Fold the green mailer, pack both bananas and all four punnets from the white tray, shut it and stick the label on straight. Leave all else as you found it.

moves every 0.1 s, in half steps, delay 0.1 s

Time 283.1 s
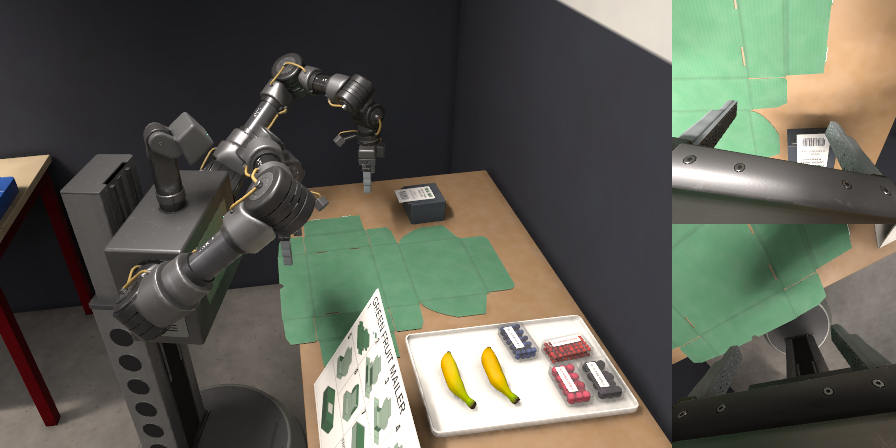C533 R456706545500600500487500401110e460635483 L506716639500600500513500599110e454643671

hold
R500498500 L500498500
R500492500e500492500 L500492500e500492500
R500484500e500484500 L500484500e500484500
R498476499e500476500 L498474499e500476500
R498468499e500468500 L498468499e500468500
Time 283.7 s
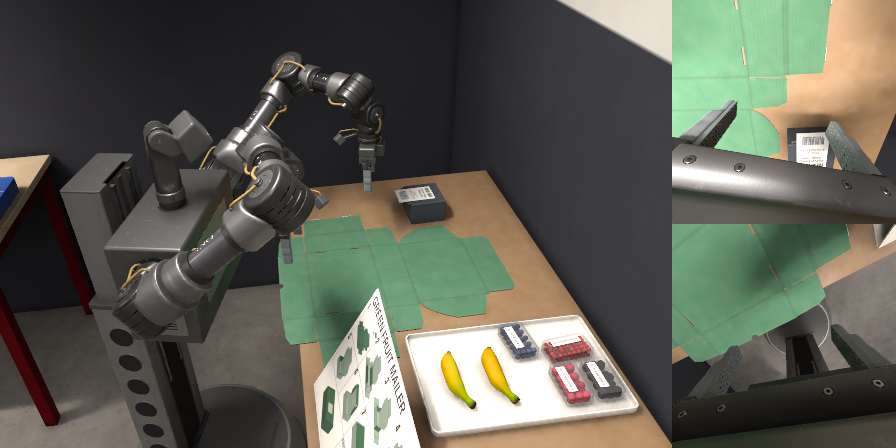C533 R456704545500600500487500401110e459632483 L506713639500600500513500599110e454640671

R500460500e500460500 L500460500e500460500
R500454500e500456500 L500454500e500456500
R500448500e497452500 L500448500e500452497
R500446500e496450499 L498448499e500452497
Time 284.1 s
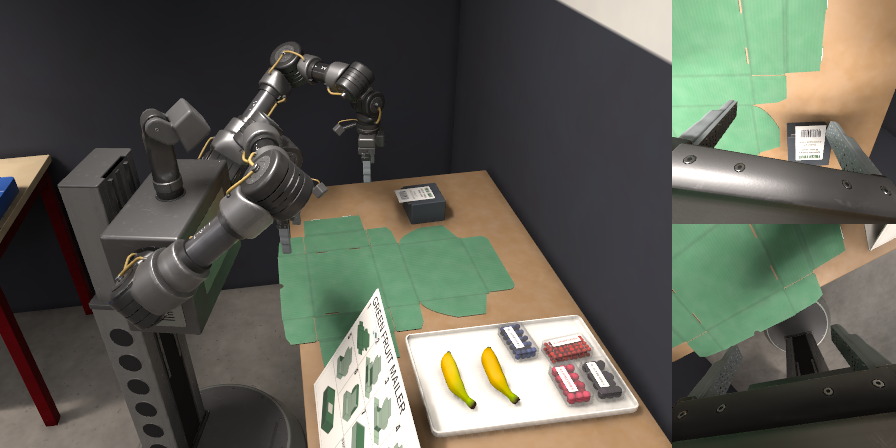C533 R456695545500600500487500401110e459623483 L506704639500600500513500599110e454631671

R498452499e497454500 L498450499e498454499
R498456499e500458500 L500456500e500458500
R500458500e500458500 L500458500e500458500
R500460500e500458500 L500460500e500458500
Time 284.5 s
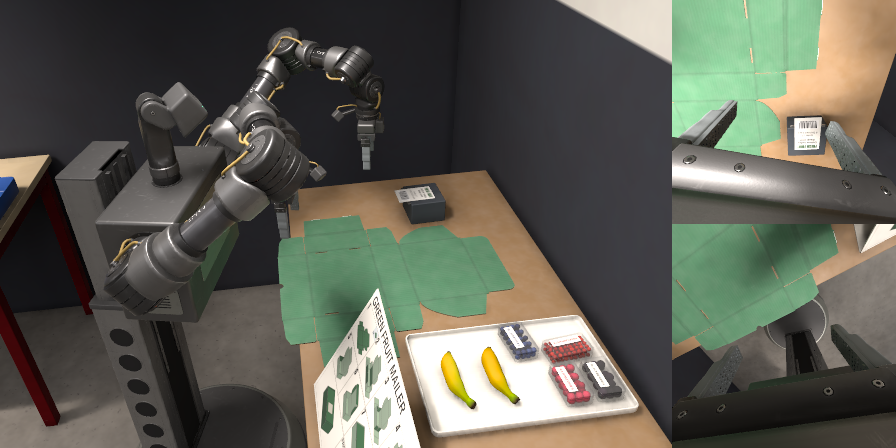C533 R456685545500600500487500401110e459613483 L506694639500600500513500599110e454621671

R500460500e500458500 L500458500e500458500
R500460500e502460501 L500460500e502460501
R500456500e500456500 L501456498e500458500
R500458500e500458500 L500458500e500458500
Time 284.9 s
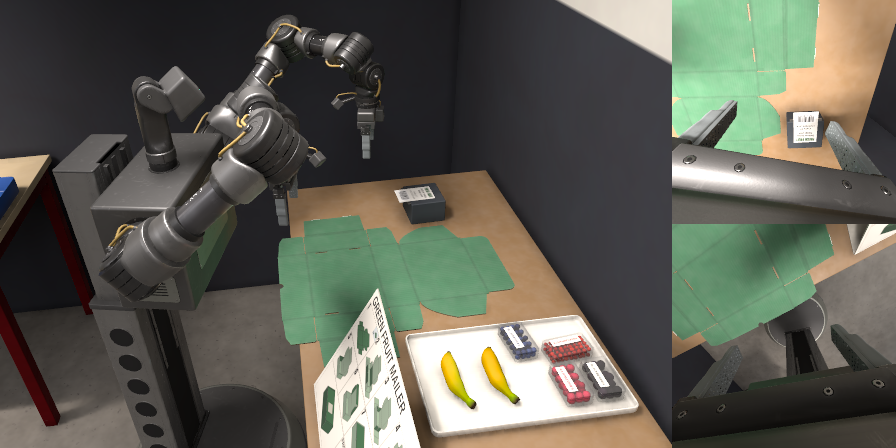C533 R456676545500600500487500401110e459604483 L506686639500600500513500599110e454613671

R498460499e500458500 L498458499e500458500
R498456499e500458500 L498456499e500456500
R500456500e500458500 L500456500e500456500
R500458500e500458500 L500458500e500458500
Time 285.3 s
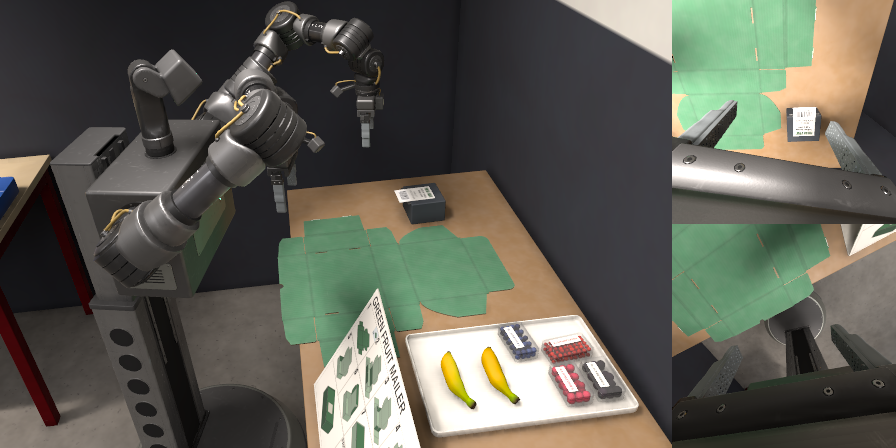C533 R456668545500600500487500401110e459598483 L506678639500600500513500599110e454606671

R500460500e500460500 L500460500e500460500
R500460500e500460500 L500460500e500460500
R500460500e500460500 L500460500e500460500
R498460499e500460500 L498460499e500460500
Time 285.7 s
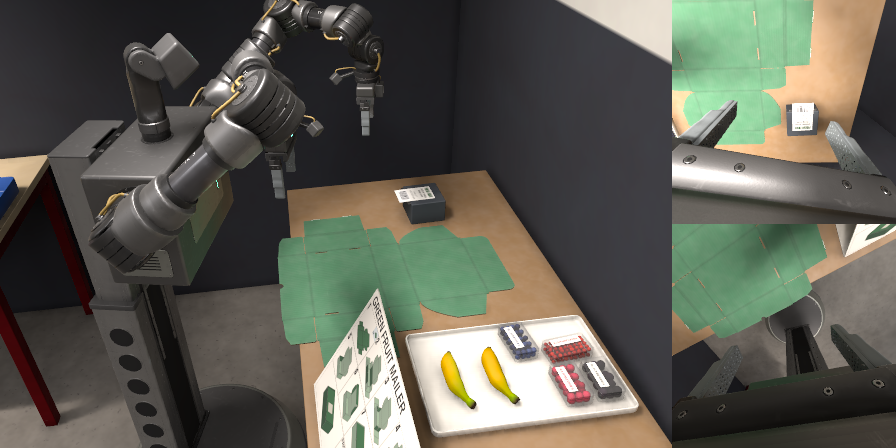C533 R456660545500600500487500401110e459589483 L506669639500600500513500599110e454597671

R498460499e500460500 L498460499e502460501
R500458500e500458500 L500458500e500458500
R500456500e500458500 L500456500e500458500
R500458500e500458500 L500458500e500458500
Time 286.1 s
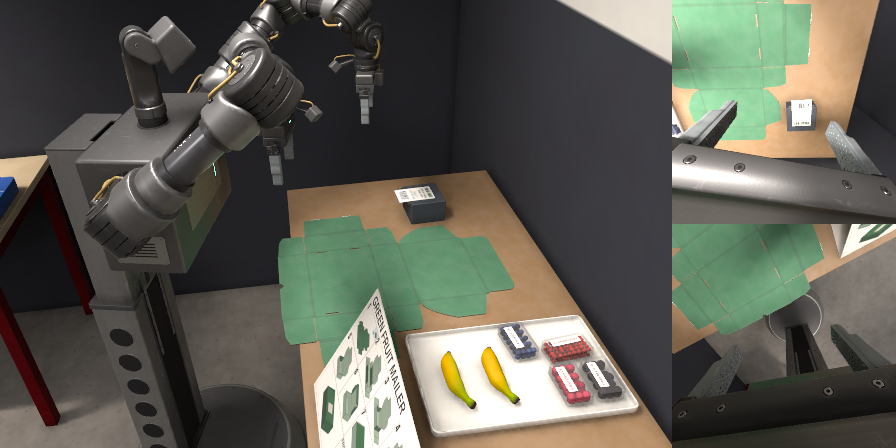C533 R456651545500600500487500401110e459581483 L506661639500600500513500599110e454589671

R500460500e501460498 L500460500e500460500
R500462500e500460500 L500460500e500460500
R500458500e500458500 L501456498e500458500
R498456499e500458500 L500456497e500456500
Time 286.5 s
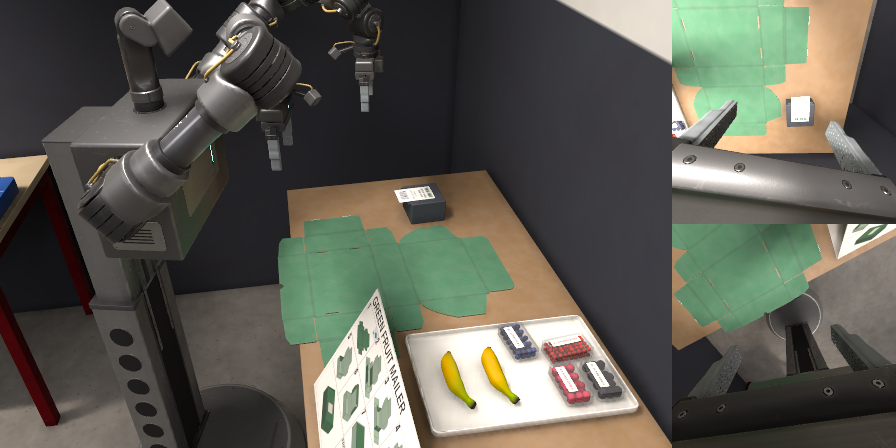C533 R456642545500600500487500401110e459570483 L506651639500600500513500599110e454578671

R498458499e501458498 L498458499e500458500
R498460499e501460498 L498460499e500460500
R500460500e500460500 L500460500e500460500
R500460500e500460500 L500460500e500460500
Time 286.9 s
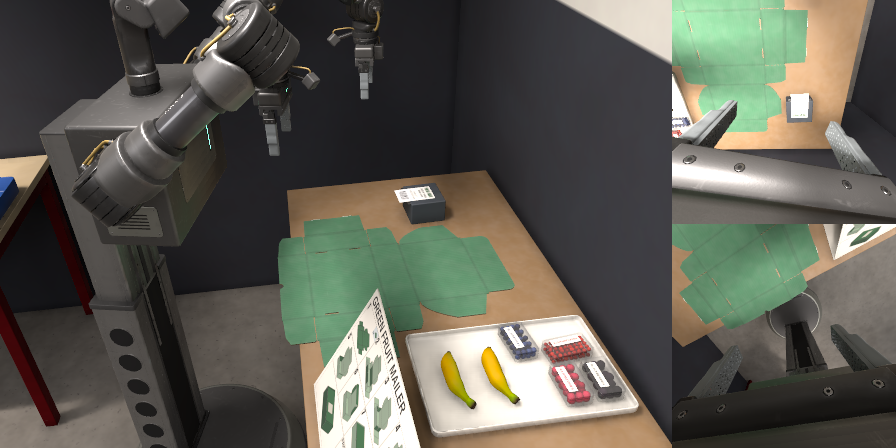C533 R456633545500600500487500401110e459561483 L506642639500600500513500599110e454569671

R500464500e503462500 L500464500e500462503
R500470500e507466500 L500470500e502464504
R500478500e504476501 L500480500e502474504
R500488500e503486500 L500488500e502486501
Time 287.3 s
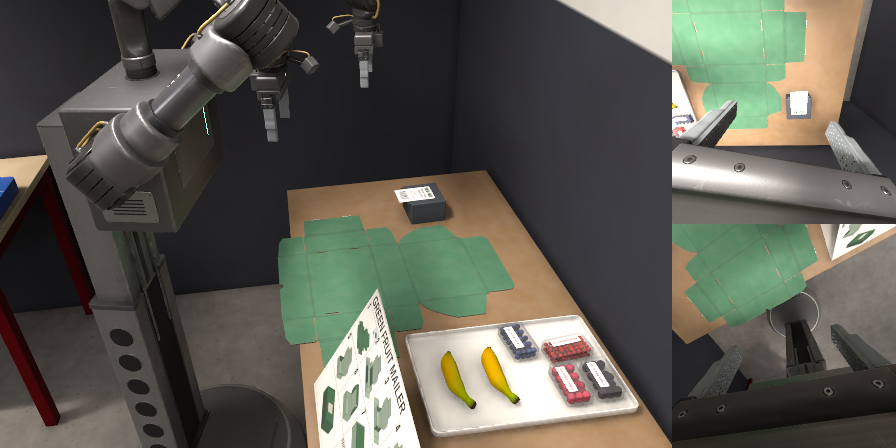C533 R456626545500600500487500401110e460554483 L506635639500600500513500599110e455562671

hold
hold
hold
hold
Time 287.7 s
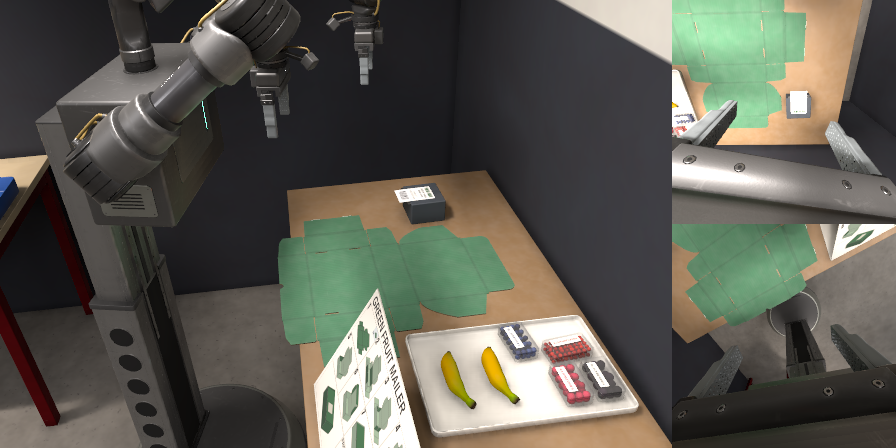C533 R456625545500600500487500401110e460554483 L506634639500600500513500599110e455562672

B500500502
B502500512
B506500529
L499500504 B510500545
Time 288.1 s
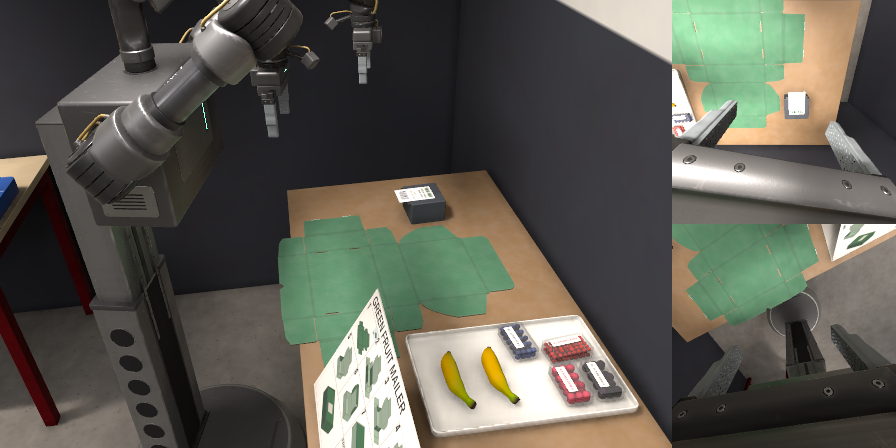C533 R456625547500600500489500401110e461554485 L504634642500600500511500599110e453561672

L500502507 B512501557
B513501564
B513501564
R497498500 L497498500 B512501559
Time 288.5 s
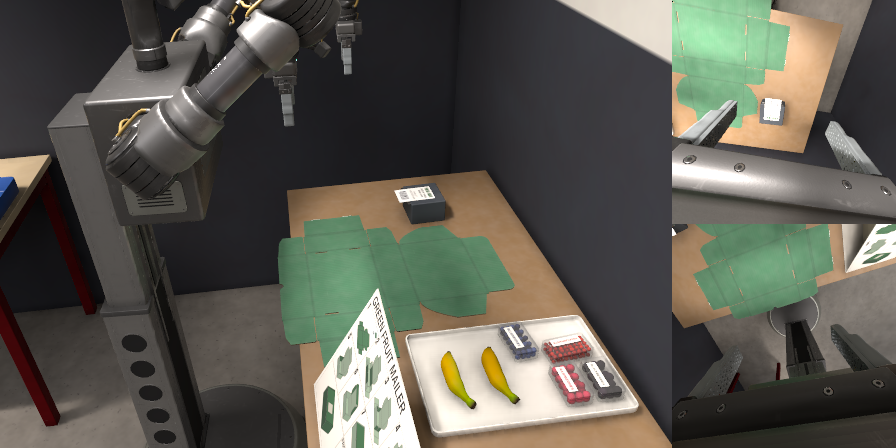C533 R461625561500600500507500400110e475554499 L491634664500600500493500600110e436562683

B510501550
B507500535
L502498494 B504500519
R501500496
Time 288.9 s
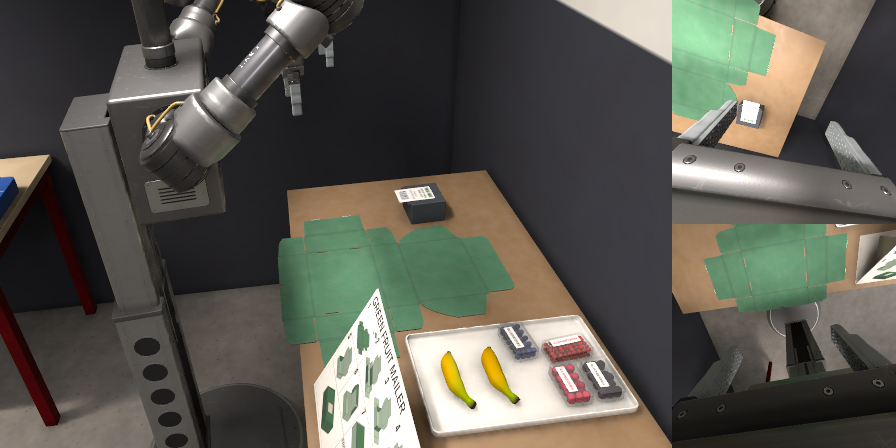C533 R462625573500600500520500402110e486553515 L478634678500600500480500598110e419562691

L502498494
hold
hold
hold
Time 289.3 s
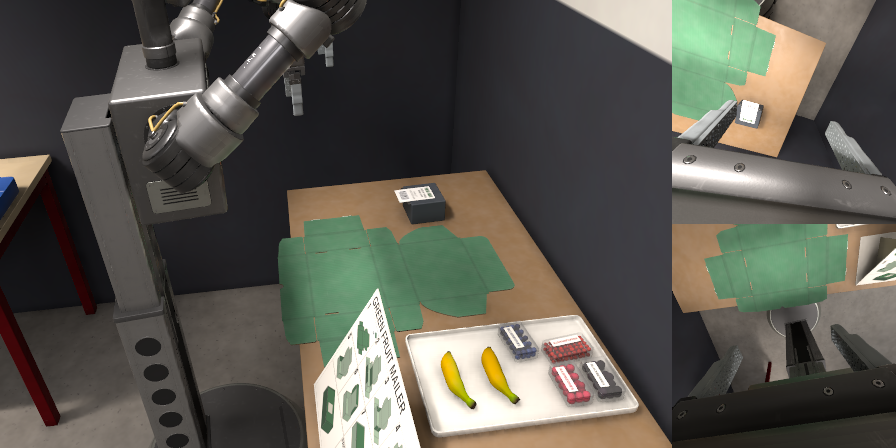C533 R462625572500600500521500402110e487554515 L478634678500600500479500598110e419562691

R500500500
hold
hold
hold
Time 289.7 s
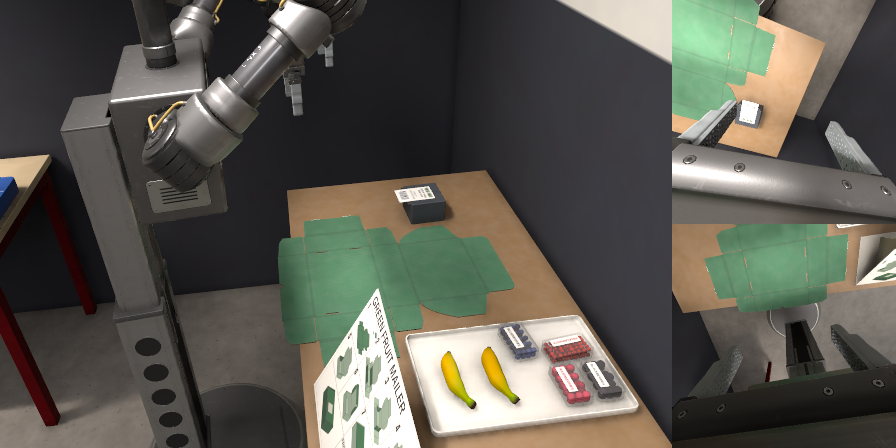C533 R462625572500600500521500402110e487554515 L478634678500600500479500598110e419562691

hold
R513536492500540500460e501494486 L505534476500516500460e511504498
R528572486500582500460e499488474 L511570456500530500460e527516500
R537590478500600500460e505498476 L515588444500538500460e539526502
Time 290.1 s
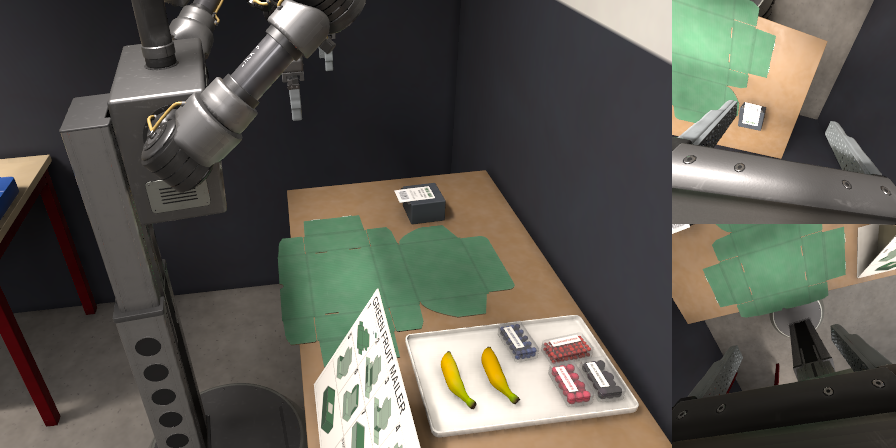C533 R464630571500600500502500400108e487553514 L479639675500600500487500599110e420562691

R539592474500602500460e525528486 L518588439500538500460e546530499
R539592474502602501460e545554494 L518588439500538500460e552532494
R537592478502602501460 L519588442498538499460e558540493
R536590479500600500460 L518586443498538499466e559548492
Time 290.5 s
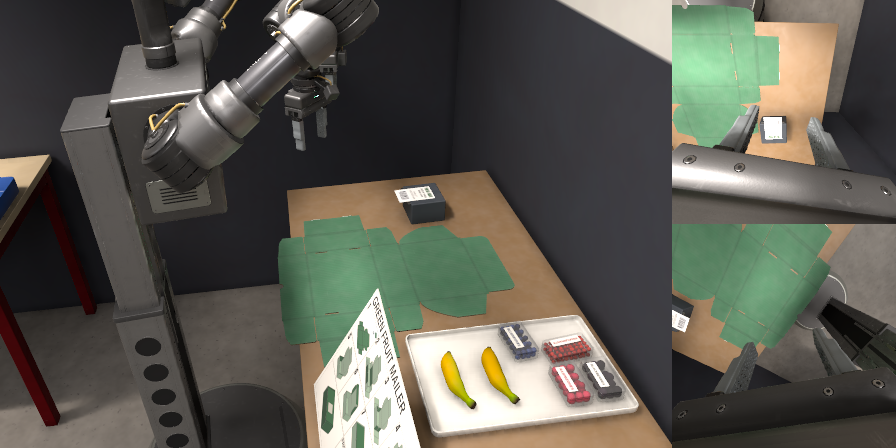C533 R473651566499600500427499431055e494562511 L483660661500600500518500598046e433570690

R534590481498600499471 L515586444498538499500e560562493
R533590480500600497500 L513588442498538499500e562562487
R534590478501600498500 L513588442498538499500
R535590476501602498500 L514588441500538500500e565560474
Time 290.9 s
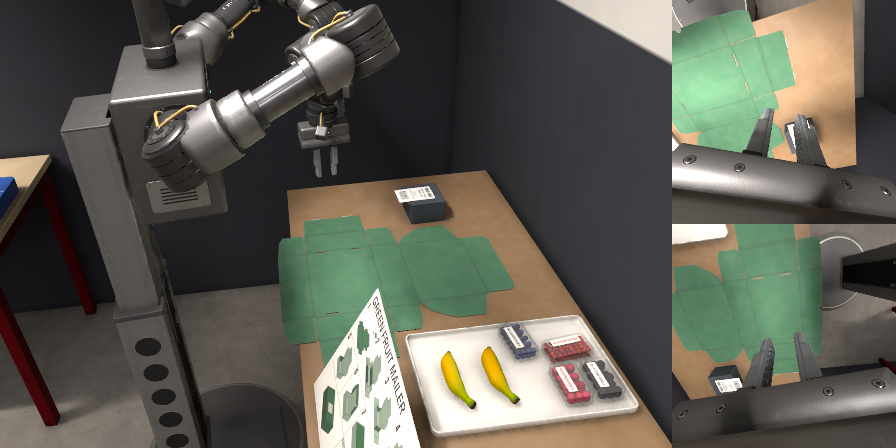C533 R480671562500600500400500497026e503578510 L486679649500600500544500590026e446582686

R538588476500602500500 L514586441500538500500e562570474
R537588478500600500500 L514586441498538499500
R536588479501600498500 L516586442498538499500
R534588481501600498500 L516588445501536498500
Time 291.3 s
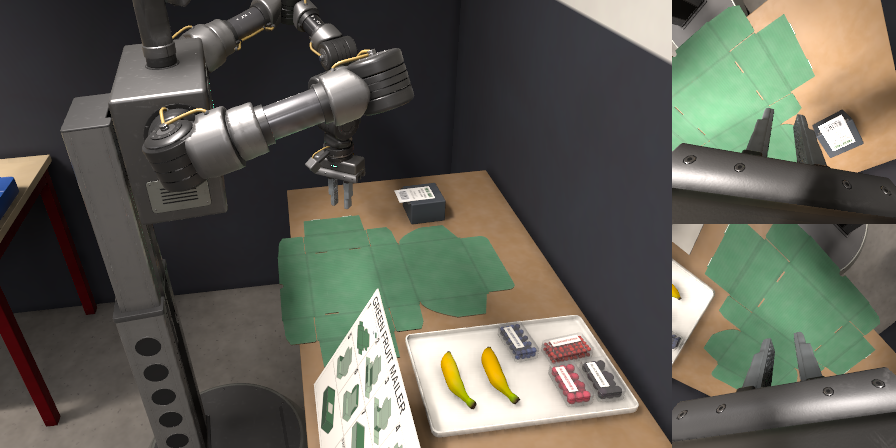C533 R488689557499600500424500565026e509594506 L490697637499600500567501574026e459596679

R533590480500600500500 L516588442501538498500
R534590478500600500500 L516588442498538499500e548558446
R535590476500600497500 L516588442498538499500e540572450
R534590478500600497500 L514590448500538500500
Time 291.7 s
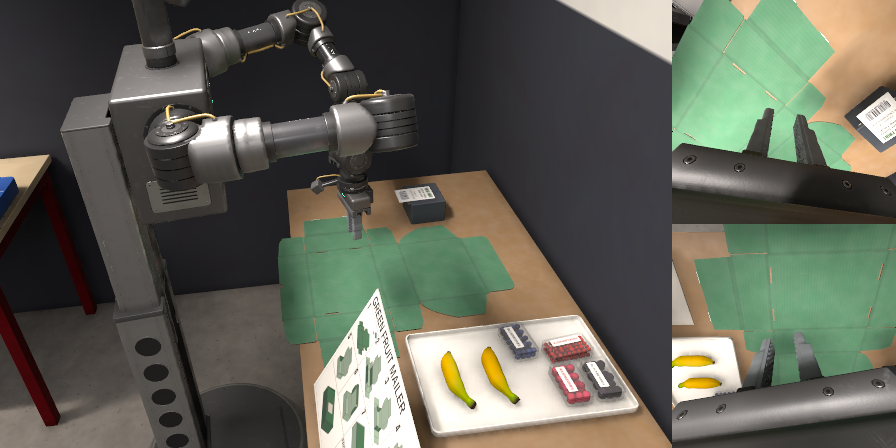C533 R495709553500600500487500599026e511612501 L493716625500600500585500553026e470610668

R533590480500600500500e499576474 L510592453500536500500
R530592483500602500500e494576481 L510588463500536497500
R528592483500600497500 L508584473500538497500e507574470
R518586489501600498500 L505580484501538498500e498580479
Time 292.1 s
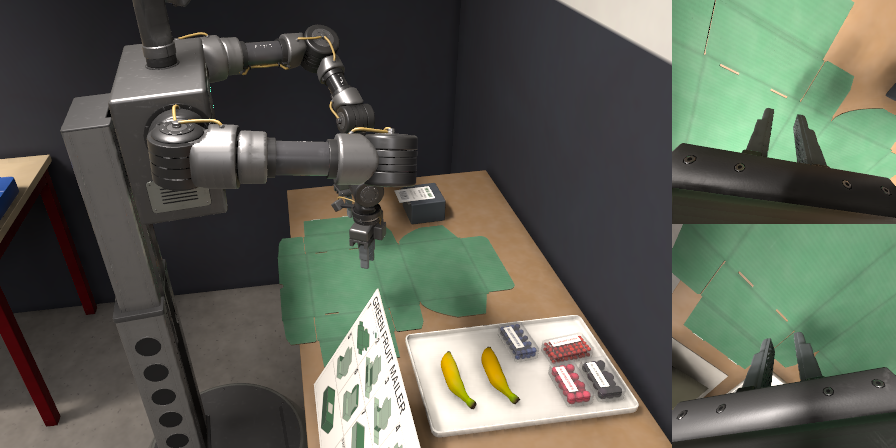C533 R501726549499600500549501587026e511624498 L495732617500600500595500532026e474621660

R512578494501600498500 L500578490500536500500e496572479
R507574498500600500500 L501578496498522499500e489570484
R504574498500596500500e475580494 L498574499e486568489
R501572498500566500500 L499546502e489544494
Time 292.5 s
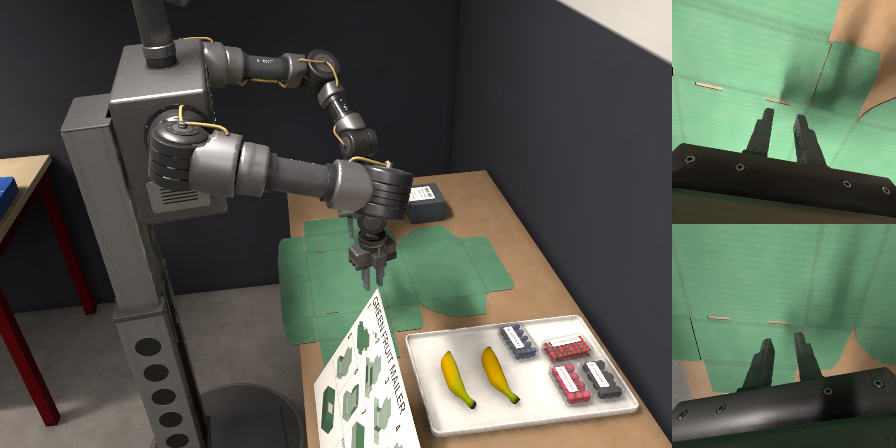C533 R504744548499600500597501525026e506645495 L496751615499600500599501512026e473640655

R500566500501530498500 L500516500
R500542500
hold
R500500500500500500500
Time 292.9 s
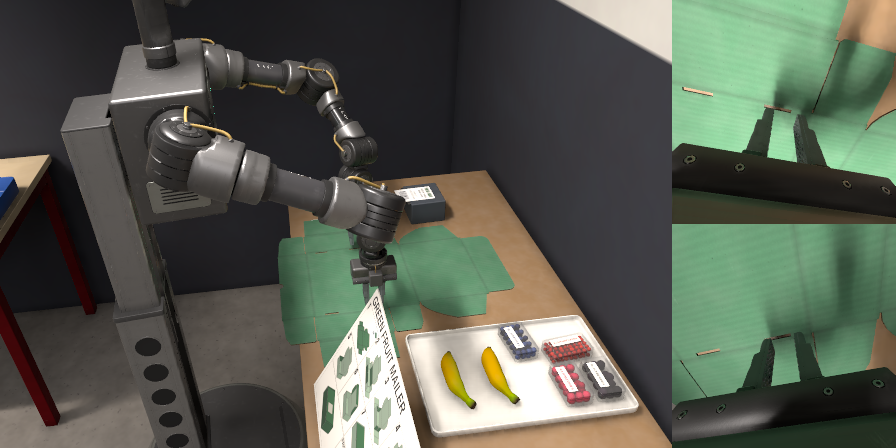C533 R504754548500600500599500511026e503652496 L496753615500600500599500512026e472642654

hold
hold
R499516502 L500516500
R496530502 L500530500
R496530502 L500532500
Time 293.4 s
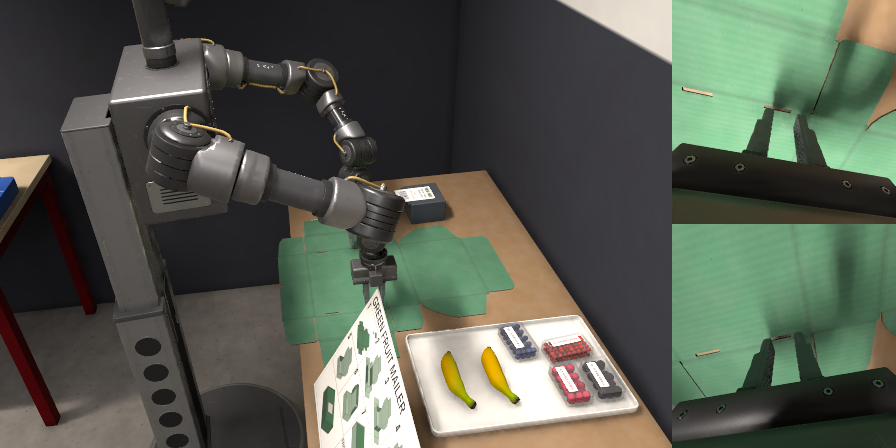C533 R504755548500600500599500511026e503653496 L496754615500600500599500512026e472643654

R502520501 L500522500
R501512498 L500512500
R497514500 L500508503502502501500
R487514518500506500500 L506510519502508501500
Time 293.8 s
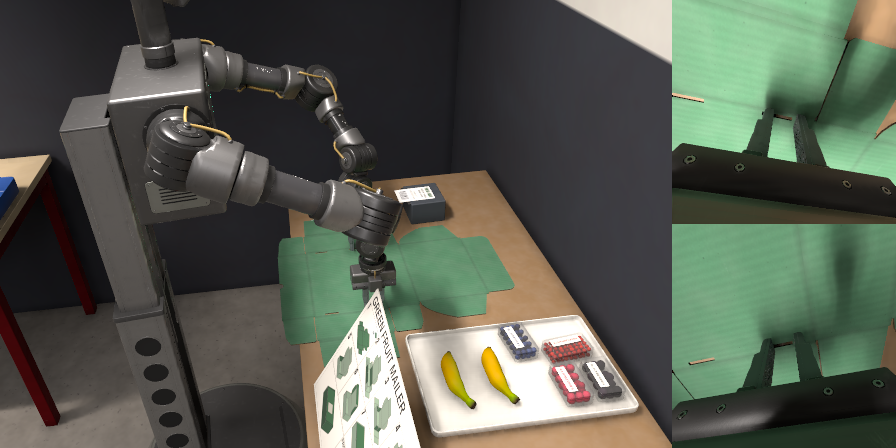C533 R504758548500600500599500511025e501655497 L496758615500600500599500512026e471646652

R474514535500514500500 L508510539500514500500
R463514552500518500500 L512510554500518500500e484504531
R462514554500520500500 L511510556500518500500e483506530
R464514555500520500500 L511508556500518500500
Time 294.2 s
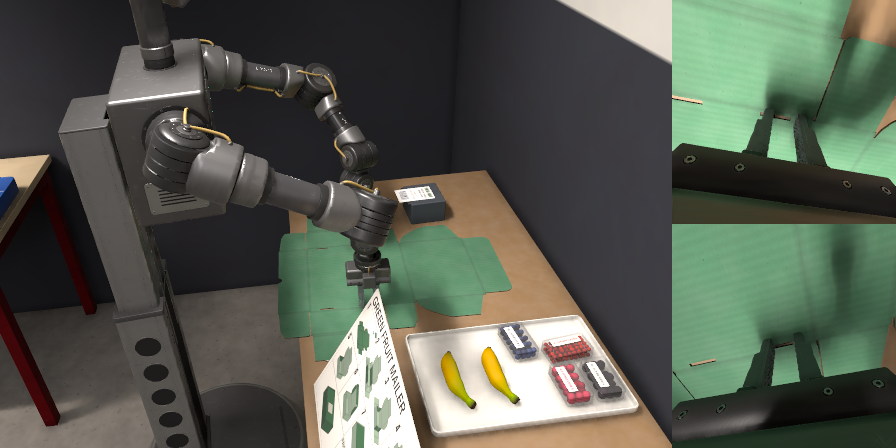C533 R500758553500600500600500504025e500657502 L497758620500600500600500503026e470646655

R467514550500518500500 L514510548500518500500
R478514533 L509508532
R490510517502506501500 L504506518
R497492508 L502488507
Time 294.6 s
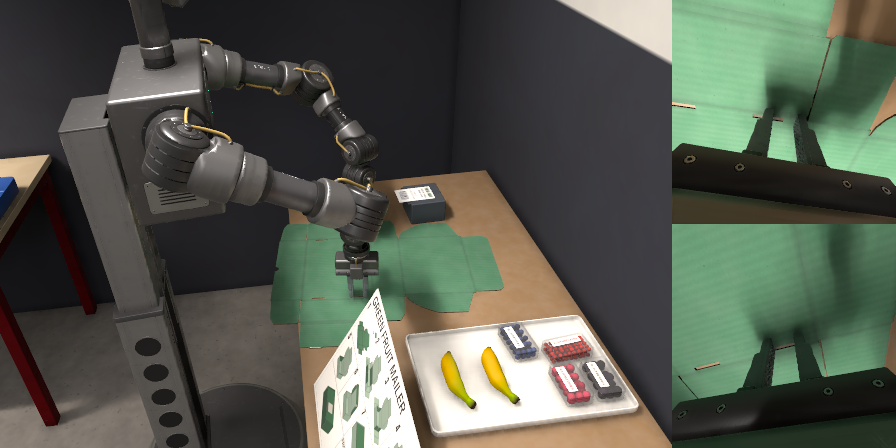C533 R494758562500600499600500492025e497660509 L499758629500600500600500492026e468645659

R500470500500500500500 L504468508
R518458473501496498500 L518456519500504500500
R531464446501492498500 L530462537500506500500
R540478420500488500500e527468428 L544476558500508500500
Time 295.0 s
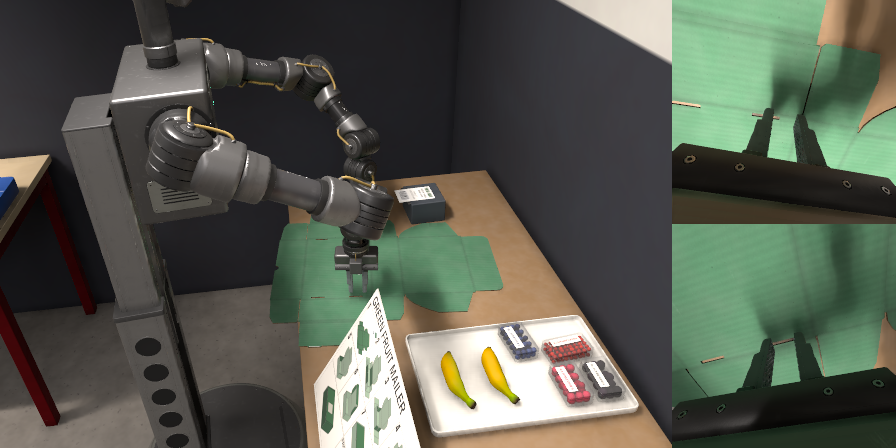C533 R495754561500600500600500493026e499657506 L500753632500600500600500491026e468641662

R547488410499486502500 L556486569500510500500
R551492406499486502500 L560490580500510500500
R549496412500486500500 L558494576500510500500
R539512424500488500500 L548510563500508500500
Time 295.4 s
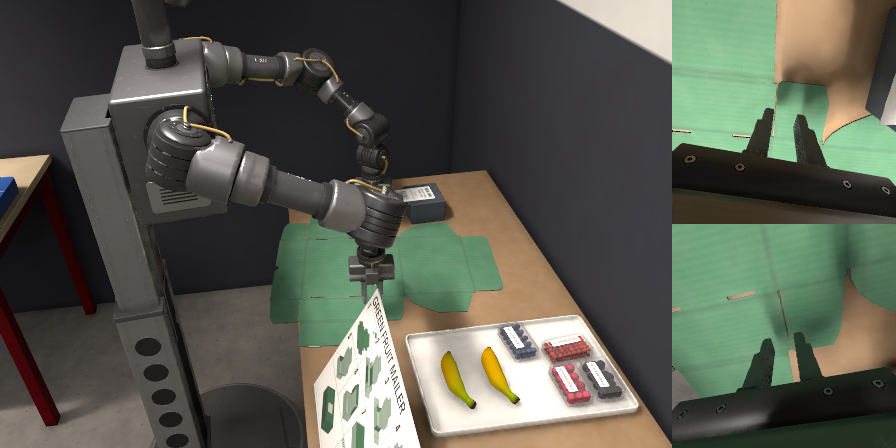C533 R504750543500600500600500502026e504651490 L511750646499600500599500484026e469638663

R528528446500492500500 L533528542501506498500
R516524469500496500500 L515524524501504498500
R506510489 L506510509
hold
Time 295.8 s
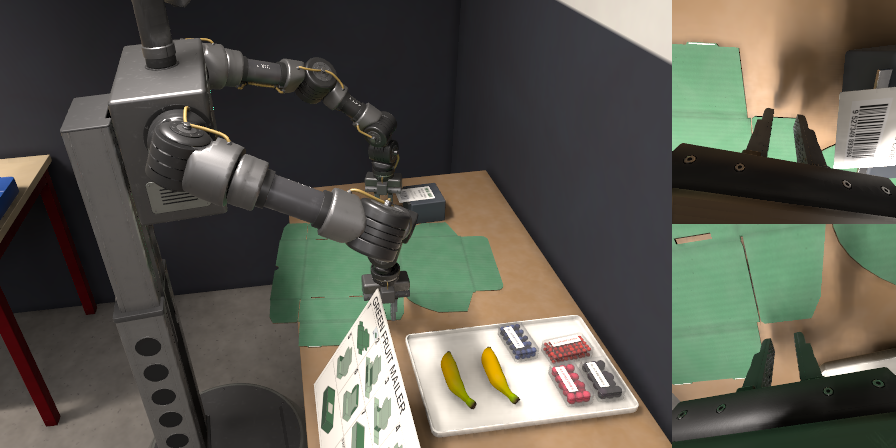C533 R511754531500600500600500508026e503651481 L518753656500600500598500480026e471642657

hold
hold
hold
R506514502500496500500 L488516503500496500500
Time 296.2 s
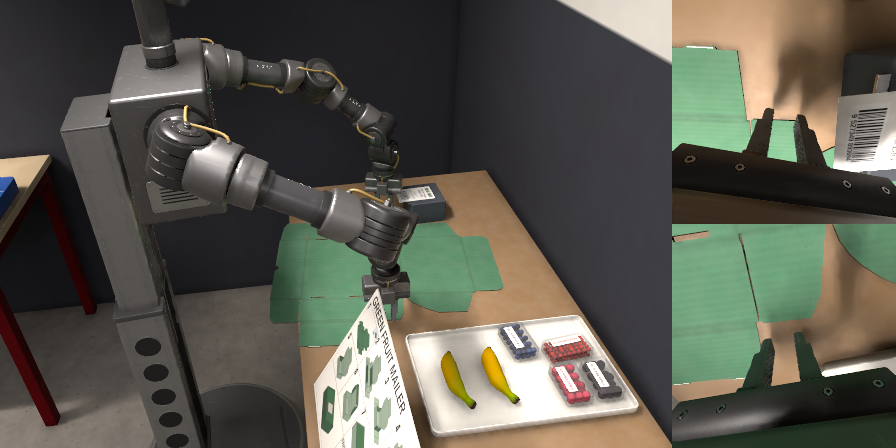C533 R510754531500600500600500508026e503651480 L518753656500600500598500480026e471642657

R512526504500492500500 L480530507500492500500
R508528506500494500500 L481532506
R504520508 L493524500
R501512508 L499514492
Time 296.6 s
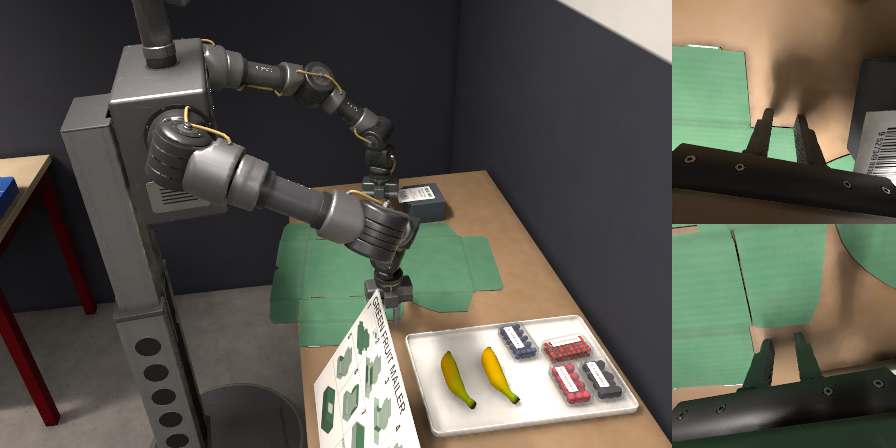C533 R512758532500600500599500512026e502654483 L515758657500600500599500483026e469647657

R500504513 L501504486
R500504523 L501502476
R502502531e501498528 L500502473
R500500533 L499500472
